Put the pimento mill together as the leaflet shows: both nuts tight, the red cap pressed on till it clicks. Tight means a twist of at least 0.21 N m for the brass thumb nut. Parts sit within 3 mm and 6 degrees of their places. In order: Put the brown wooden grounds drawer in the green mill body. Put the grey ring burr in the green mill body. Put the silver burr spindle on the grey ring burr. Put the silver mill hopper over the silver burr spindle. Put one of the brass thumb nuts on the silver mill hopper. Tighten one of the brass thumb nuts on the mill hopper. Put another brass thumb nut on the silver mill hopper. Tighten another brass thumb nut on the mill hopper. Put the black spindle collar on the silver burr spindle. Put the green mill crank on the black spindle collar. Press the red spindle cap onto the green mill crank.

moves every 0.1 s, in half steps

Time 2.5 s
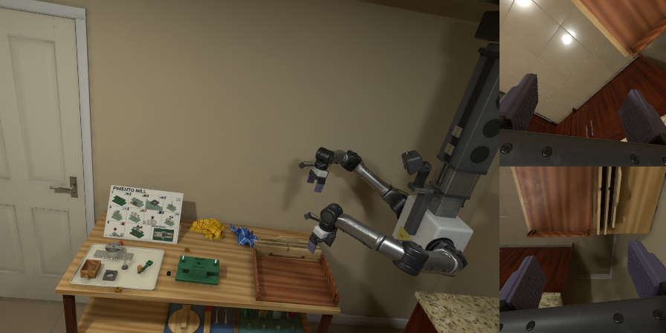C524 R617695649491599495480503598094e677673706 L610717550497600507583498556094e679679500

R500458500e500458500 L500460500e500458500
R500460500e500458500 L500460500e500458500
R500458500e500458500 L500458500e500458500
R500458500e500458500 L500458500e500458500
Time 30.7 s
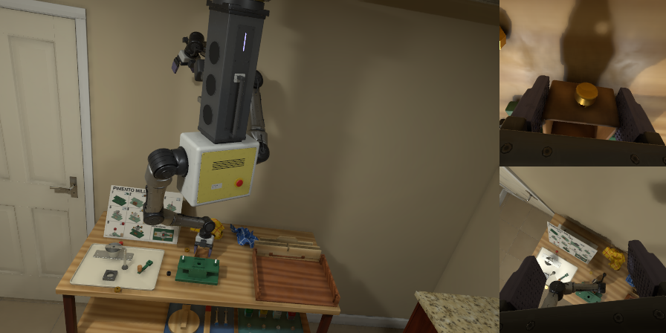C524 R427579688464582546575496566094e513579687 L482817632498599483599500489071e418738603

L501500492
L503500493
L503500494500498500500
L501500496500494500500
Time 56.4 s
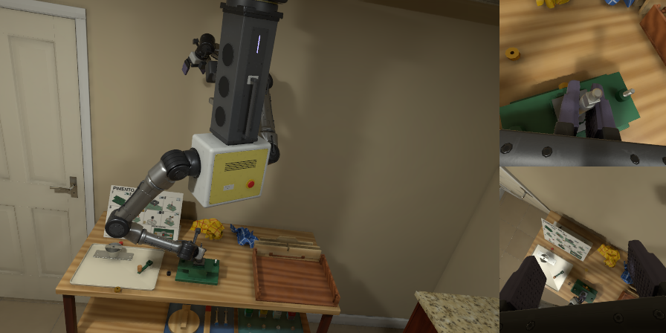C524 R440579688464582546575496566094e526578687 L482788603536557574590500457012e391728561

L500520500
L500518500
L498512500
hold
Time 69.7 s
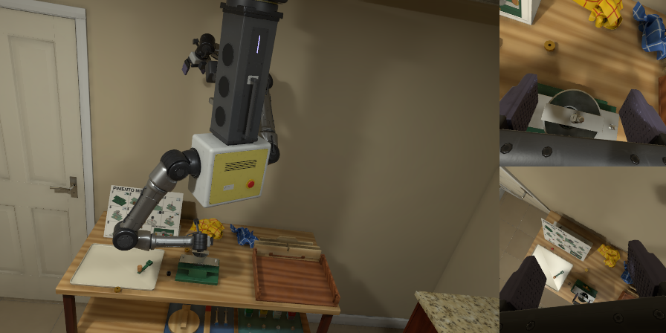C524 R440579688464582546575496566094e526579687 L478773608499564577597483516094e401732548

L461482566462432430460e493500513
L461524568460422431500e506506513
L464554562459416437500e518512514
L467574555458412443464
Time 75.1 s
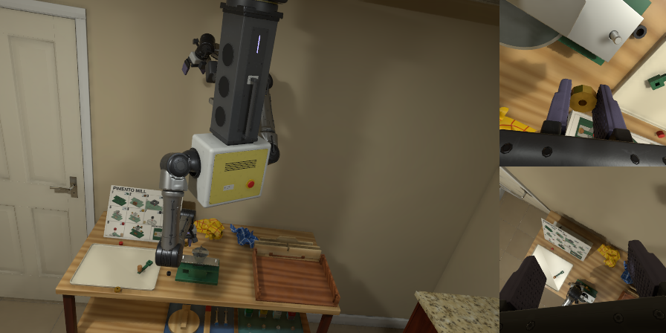C524 R440579688464582546575496566094e526579687 L458790613500600500411500455027e454739532

L502484423500422500500
L500510437500442500500
L499526461500468502500
L499526486500488502500
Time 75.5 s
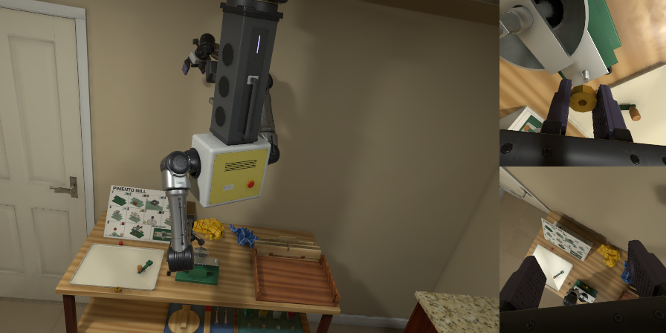C524 R440579688464582546575496566094e526579687 L459790600500600500438500422027e467731520

L500516498500498500500
hold
hold
L500500500
L500502500
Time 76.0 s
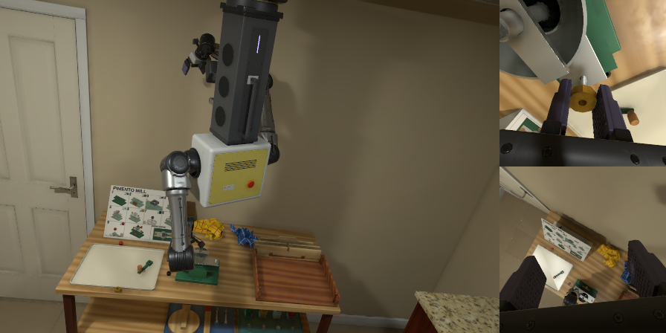C524 R440579688464582546575496566094e526579687 L459792600500600500438500421027e467731520

L500508500
L500514500
L500518500
L500520500
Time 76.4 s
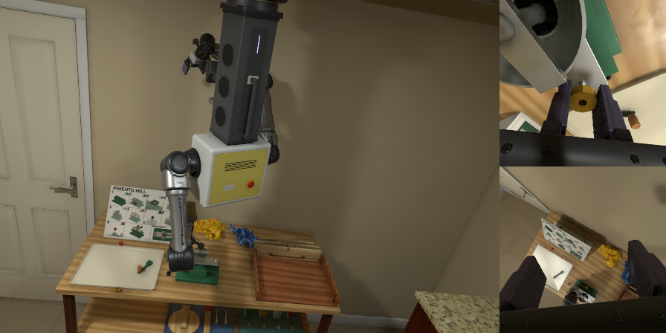C524 R440579688464582546575496566094e526579687 L459795600500600500438500421027e466731520

L500520500
L500518500
hold
L500504502
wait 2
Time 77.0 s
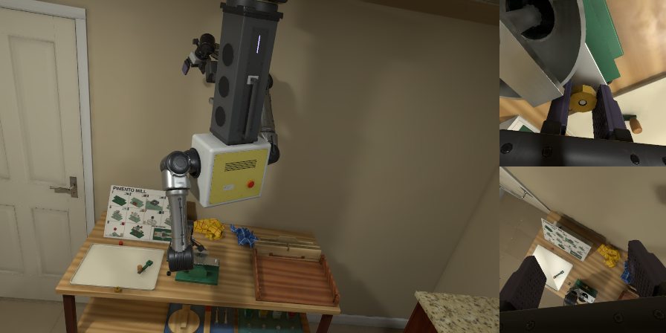C524 R440579688464582546575496566094e526579687 L459797600500600500438500421027e466731521

L500504502500536500500
L500504502500574500500e413514498
L500504502500606500500
L502504502502618500500
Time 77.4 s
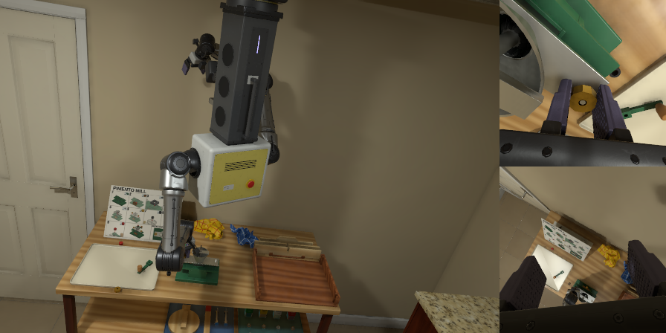C524 R440579688464582546575496566094e526579687 L459797600500600500411500455027e452733521

L502504502502626500500
L502504502500628500500
L502504502500628500500
L502504502500628500500
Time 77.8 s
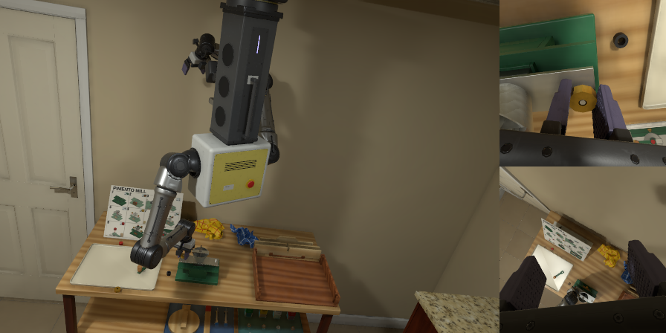C524 R440579688464582546575496566094e526579687 L459797600500600500409500541027e428735526

L502504500500626500500
L502504500500628500500
L502504500500626500500
L502504500500628500500
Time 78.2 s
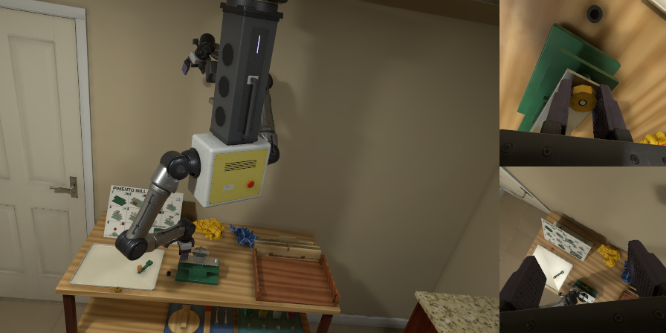C524 R440579688464582546575496566094e526579687 L459797600500600500474500597027e411733537

L502504500500628500500
L502504500500628500500
L502504500500626500500
L500504498500628500500
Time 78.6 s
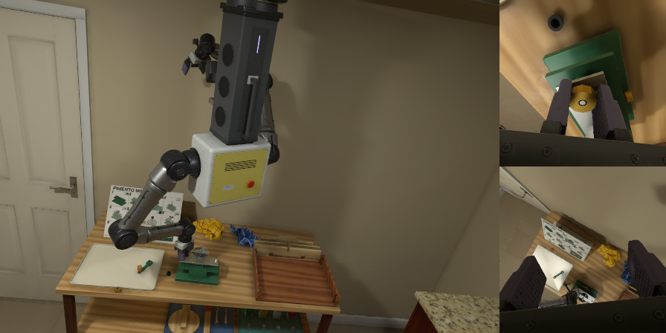C524 R440579688464582546575496566094e526579687 L459797600500600500560500580027e399731549

L500504498500628498500
L500504498500628500500
L500504498500626500500
L500504498500626500500
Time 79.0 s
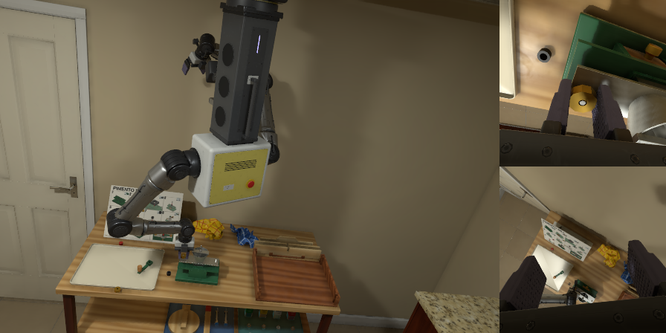C524 R440579688464582546575496566094e526579687 L459798600500600500600500504027e390727564

L500504498500628500500
L500504498500624500500
L498504498500608500500e486480566
L498504498500584500514
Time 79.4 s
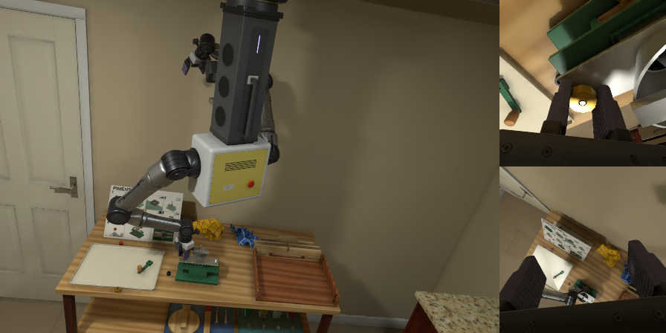C524 R440579688464582546575496566094e526579687 L459798600500600500569500428027e385723579

L498504498500550500509
hold
hold
hold
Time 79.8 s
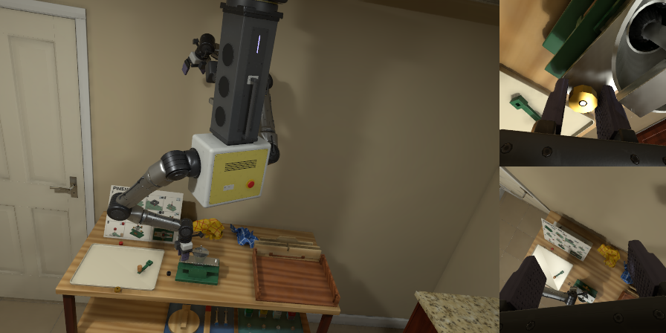C524 R440579688464582546575496566094e526579687 L459798600500600500552500414039e385722583

hold
L500500500
hold
L500500500500494500500
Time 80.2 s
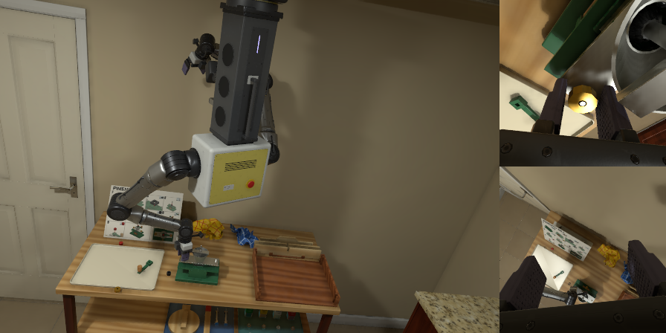C524 R440578688464582546575496566094e526579687 L459798600500600500552500414036e385722583

L500500500500464500500
L500500500500428500500
L500500498500398500500
L502500500500384500500
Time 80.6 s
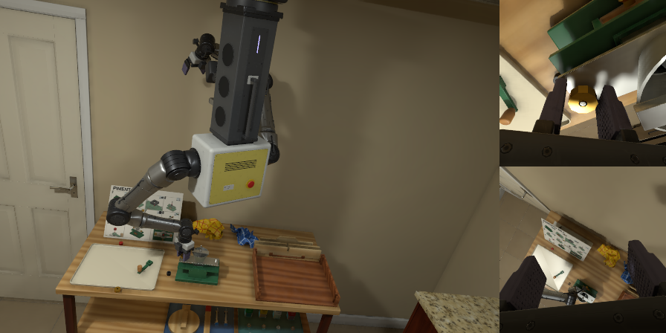C524 R440579688464582546575496566094e526579687 L459798600500600500584500445036e386724574

L502500500500378500500
L500500500500376500500
L498500500500374500500
L500500500500374500500
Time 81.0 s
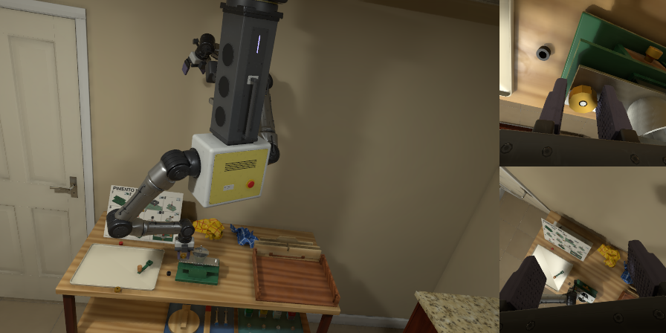C524 R440579688464582546575496566094e526579687 L459798600500600500595500530036e392728559

L502500500500374500500
L502500500500374500500
L500500500500376502500e554516431
L500500500500376502500
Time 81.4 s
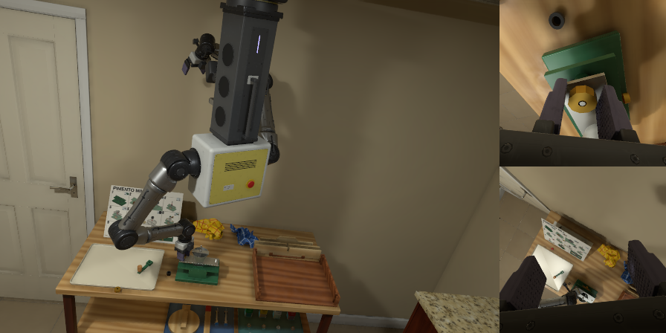C524 R440579688464582546575496566094e526579687 L459798600500600500536500593036e402732545

L502500498500376500500
L502500502502374500500
L500500500500374500500
L500500500500376500500
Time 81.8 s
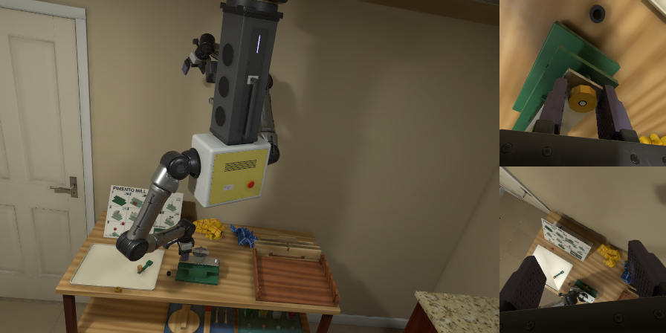C524 R440579688464582546575496566094e526579687 L459798600501600500449500586036e415734533

L500500502500376502500
L502500500500374500500
L502500500500374500500
L500500500500376500500
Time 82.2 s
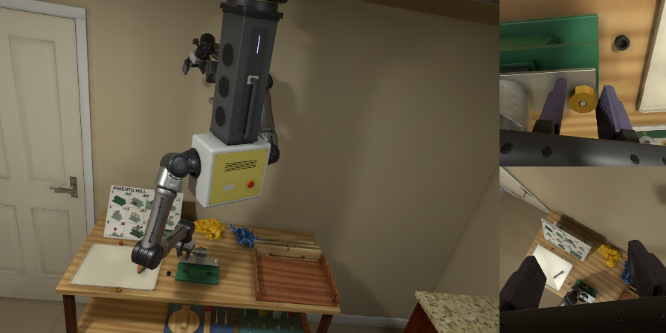C524 R440579688464582546575496566094e526579687 L459798600501600500401501514036e435734524

L502500502500376502500
L500500500500378502500
L500500500500396500500
L500500502500418500500
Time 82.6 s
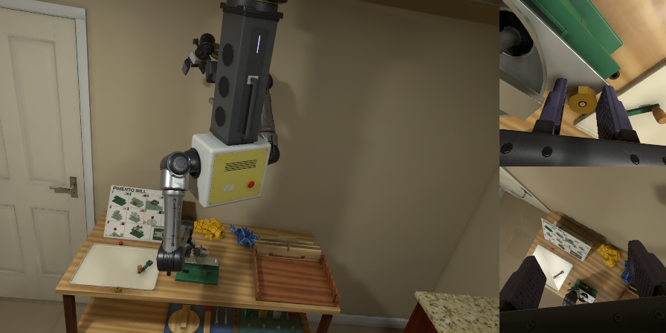C524 R440579688464582546575496566094e526579687 L459798600500600500424500435036e459732520

L500498502500454500500
hold
L498500500502498502500
hold
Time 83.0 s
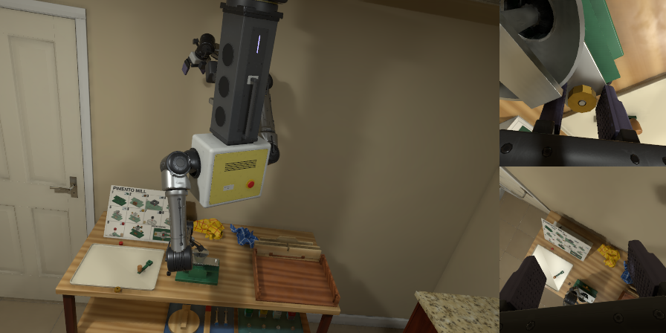C524 R440579688464582546575496566094e526579687 L459798600500600500439500421036e465731521

L502500500500500500500
hold
hold
L500500502500500500464
hold
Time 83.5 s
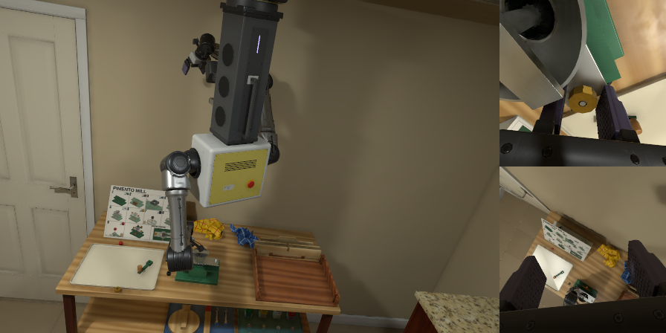C524 R440579688464582546575496566094e526579687 L459798600500600500439500421036e465731521

L500500500
hold
hold
hold
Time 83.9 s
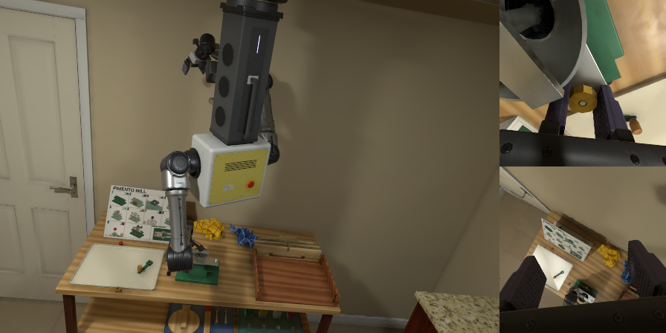C524 R440579688464582546575496566094e526579687 L459798600500600500439500421029e465731521

L500500500500506500500
L502500500500538500500
L502500500500574500500
L502500500500602500500
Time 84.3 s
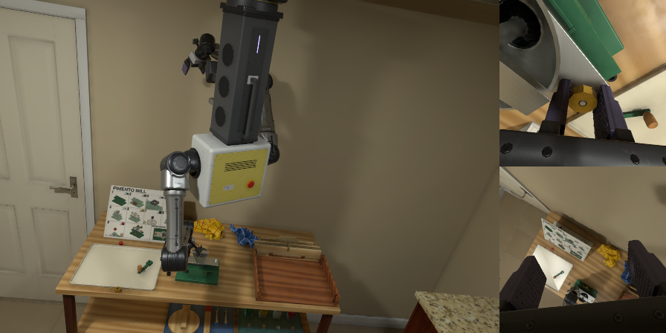C524 R440579688464582546575496566094e526579687 L459798600500600500421500439029e458733521

L502500500500616500500
L502500500500624500500
L502500500500626500500
L500500500500624500500
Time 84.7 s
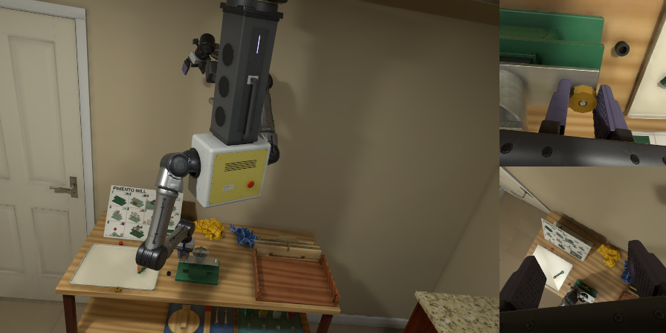C524 R440579688464582546575496566094e526579687 L459798600500600500402500521029e434735524

L500500500500624500500
L500500500500624500500
L500500500500626500500
L500500500500626500500
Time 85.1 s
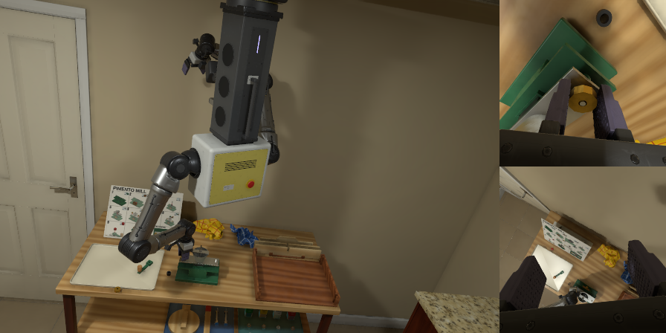C524 R440579688464582546575496566094e526579687 L459798600500600500455500589029e415734534

L500500500500624500500
L500500500500624500500
L500500500500626500500
L500500500500626498500
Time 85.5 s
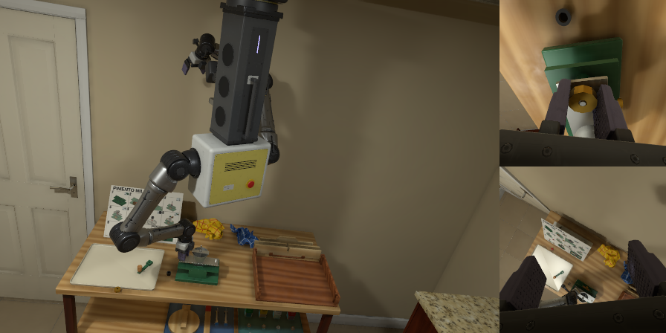C524 R440579688464582546575496566094e526579687 L459798600500600500541500591029e401732546

L500500500500626498500
L500500500500624500500
L500500500500624500500
L500500500500626500500
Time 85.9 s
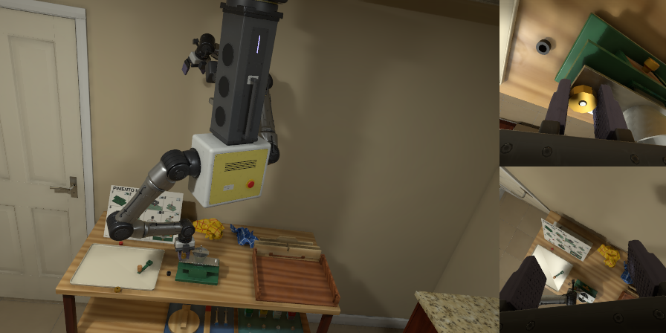C524 R440579688464582546575496566094e526579687 L459798600500600500597500525029e392729560

L500500500500626500500
L500500500500624500500
L500500500500620500500
L500500500500606500500
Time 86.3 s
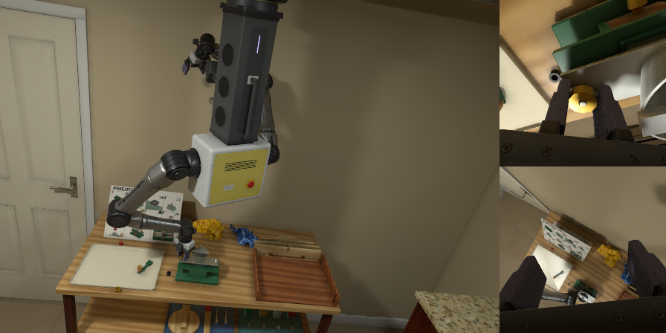C524 R440579688464582546575496566094e526579687 L459798600500600500580500441029e386724576

L500500500500584500514
L500500500500548500507
hold
hold
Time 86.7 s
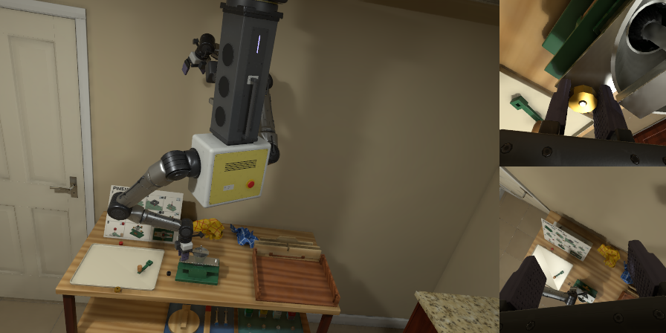C524 R440579688464582546575496566094e526579687 L459798600500600500551500414029e385721584

hold
hold
L500500500
hold
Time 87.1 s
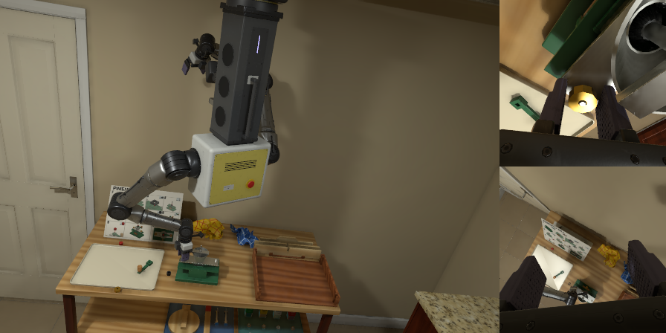C524 R440579688464582546575496566094e526579687 L459798600500600500552500414036e385721584

L500500500500494500500
L500500500500464500500
L500500500500428500500
L500500498500398500500e513524421
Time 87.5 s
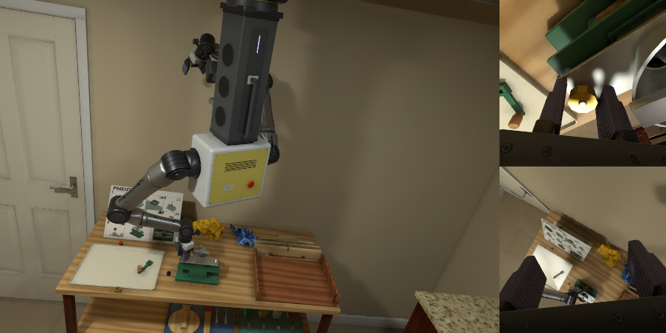C524 R440579688464582546575496566094e526579687 L459798600500600500577500437036e385723579

L500500500500382500500
L500500498500376500500
L500500500502376500500
L500500500502374500500
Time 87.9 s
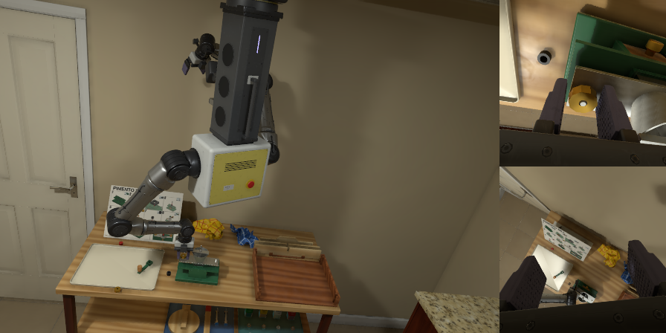C524 R440579688464582546575496566094e526579687 L459798600500600500598500519036e390728563

L502500500500374500500
L500500500500376500500
L500502500500376500500
L500502500500376500500
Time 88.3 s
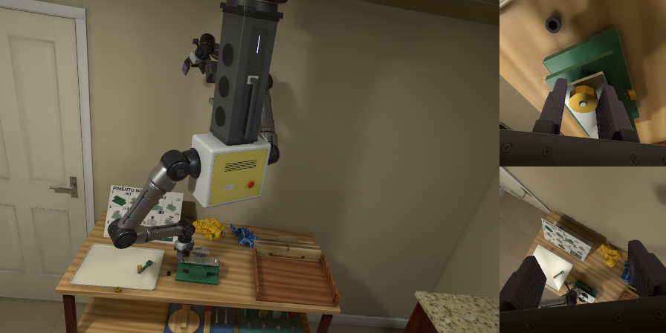C524 R440579688464582546575496566094e526579687 L459798600500600500546500589036e399731549

L502500500500374500500
L500500500500374502500
L500500500500376502500
L502500500500376500500
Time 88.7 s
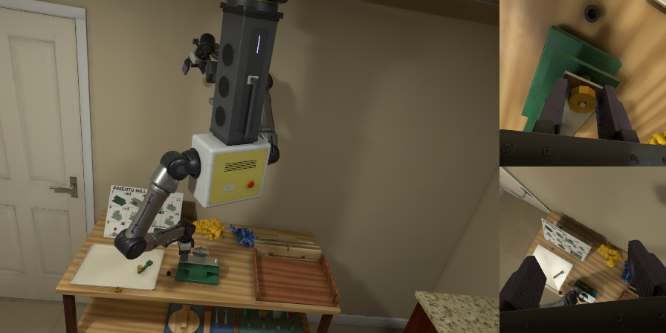C524 R440579688464582546575496566094e526579687 L459798600500600500460500591036e411734537

L502500500500376500500e584506442
L500500500500374500500
L500500500500374500500
L500500500500376502500
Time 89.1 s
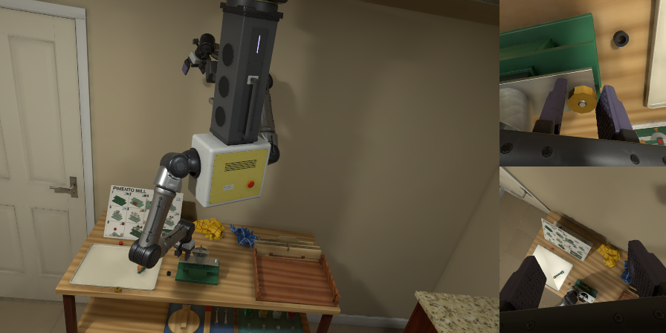C524 R440579688464582546575496566094e526579687 L459798600501600500403501525036e429735526

L502500502500376502500
L502500502500376500500
L500500500500378500500
L500500500500394502500
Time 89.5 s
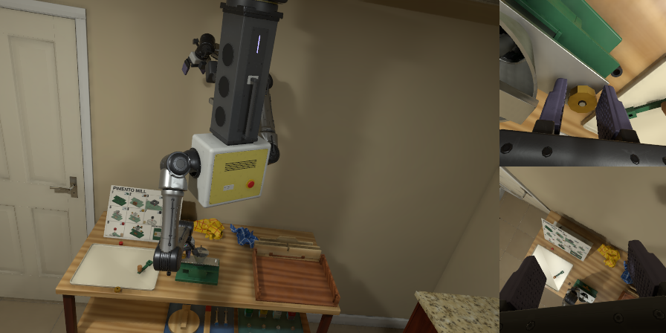C524 R440579688464582546575496566094e526579687 L459798600501600500419500442036e453733521

L502500500500418502500
L500498502500454502500
hold
L500500502502498500500
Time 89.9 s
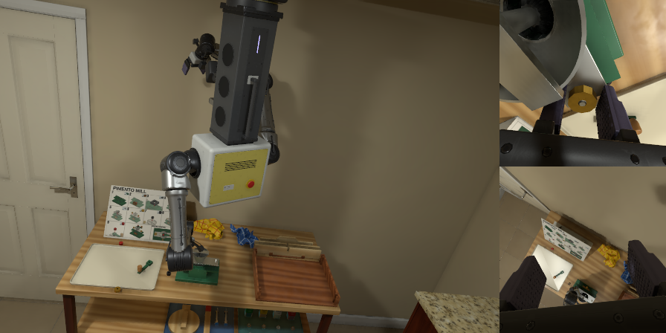C524 R440579688464582546575496566094e526579687 L459798600500600499439499421036e465732521

hold
hold
L500500500500502500464
hold
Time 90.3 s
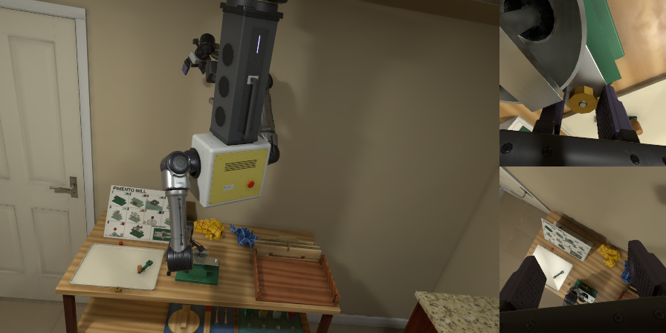C524 R440579688464582546575496566094e526579687 L459798600500600500438500421036e465731521

hold
hold
hold
hold
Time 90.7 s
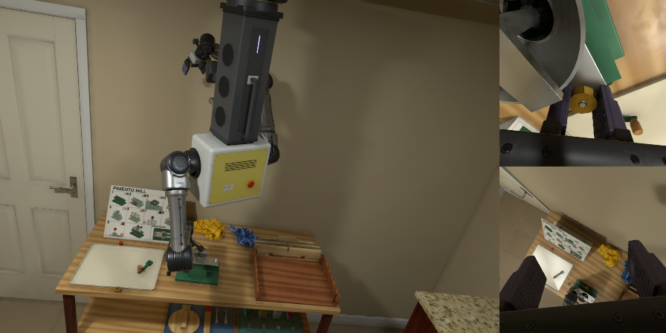C524 R440579688464582546575496566094e526579687 L459798600500600500438500421027e465731521

L500500502500506500500
L500500502500536500500
L500500502500572500500
L500500502500602500500
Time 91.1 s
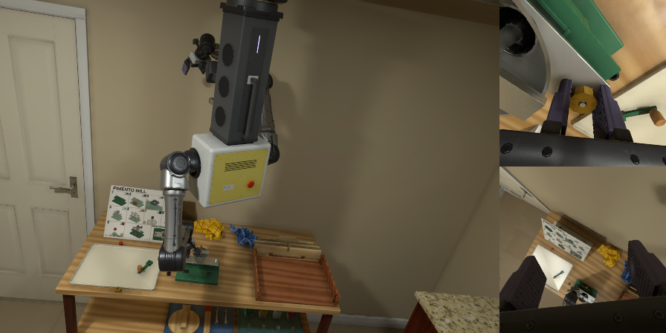C524 R440579688464582546575496566094e526579687 L459798600500600500416500446027e458733521

L500500502500618500500
L500500502500626500500
L502500502500628500500
L502500502502626500500
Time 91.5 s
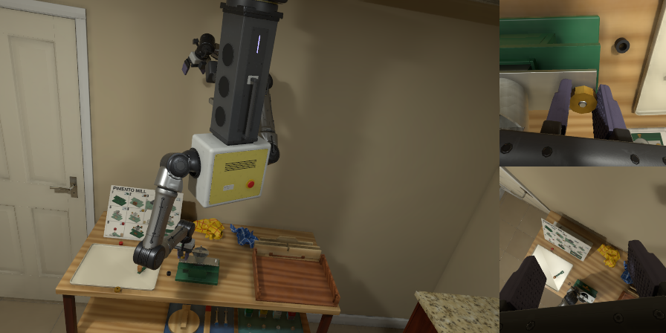C524 R440579688464582546575496566094e526579687 L459798600500600500405500530027e434735524

L502500502502626500500
L502500500502628500500
L502500500500628500500
L502500500500626500500
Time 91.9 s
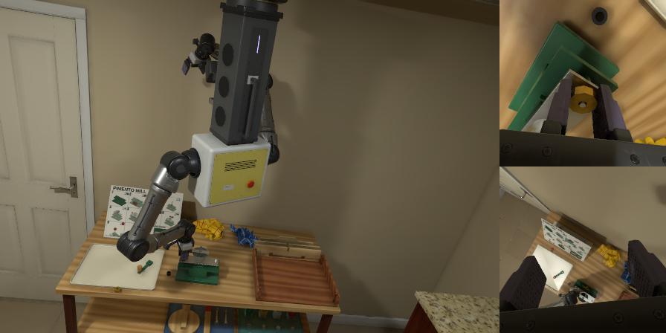C524 R440579688464582546575496566094e526579687 L459798600500600500465500594027e415734534

L502500500500626500500
L502500500500626500500
L502500500500626500500
L502500500500626500500
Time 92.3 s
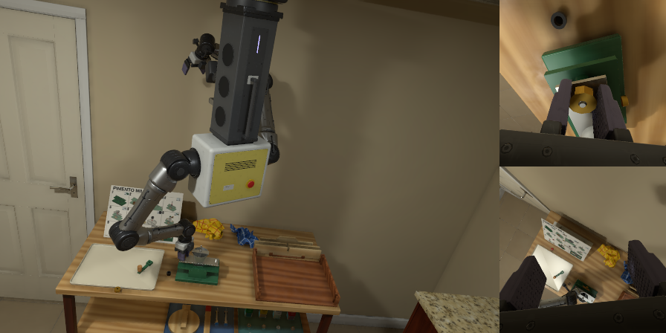C524 R440579688464582546575496566094e526579687 L459798600500600500551500586027e401732546

L502500500500626500500
L500500498500624500500
L500500498500624500500
L500500498500624500500
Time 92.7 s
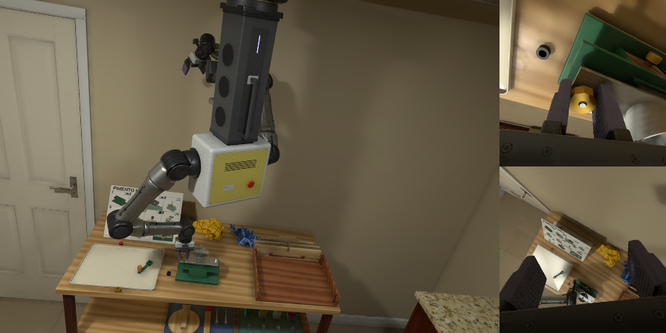C524 R440578688464582546575496566094e526579687 L459798600500600500599500514027e392729560

L500500498500626500500
L500500498500626500500
L500500498500622500500
L498500498500604500500
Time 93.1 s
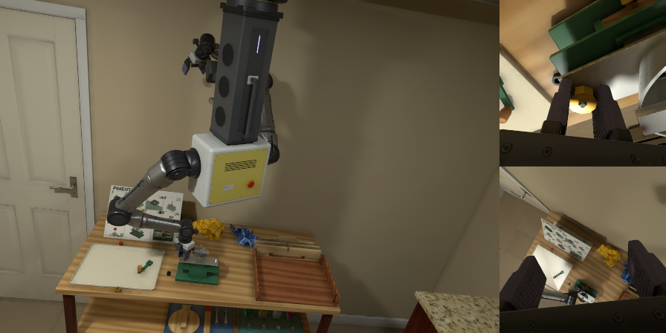C524 R440579688464582546575496566094e526579687 L459798600500600500574500433027e386724576

L498500498500582500514
L498500498500548500509
hold
hold
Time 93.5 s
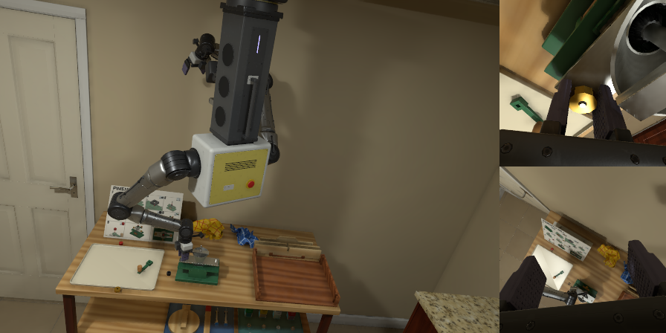C524 R440579688464582546575496566094e526579687 L459798600500600500551500414032e385721585

hold
hold
L502500502500494500500
L502500502500464500500
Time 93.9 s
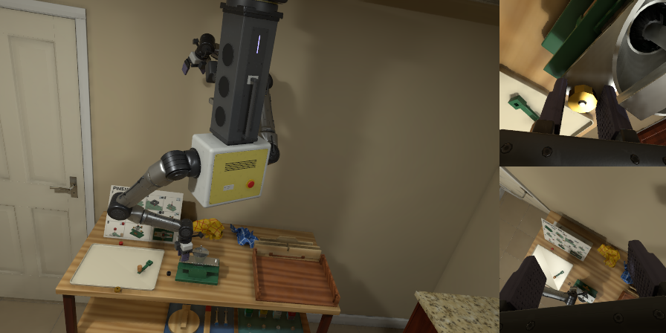C524 R440579688464582546575496566094e526579687 L459798600500600500554500416036e385722584

L500500502500428500500
L500500498500398500500
L500500500500382500500e519524412
L502500500500376500500
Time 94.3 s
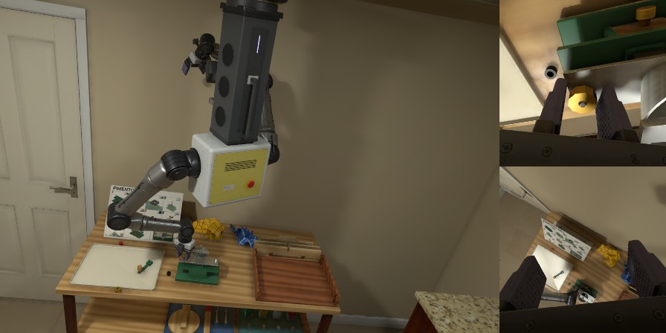C524 R440579688464582546575496566094e526579687 L459798600500600500597500475036e388726571

L500500498500374500500
L500500500502374500500
L500500500502374500500
L500500500500376500500
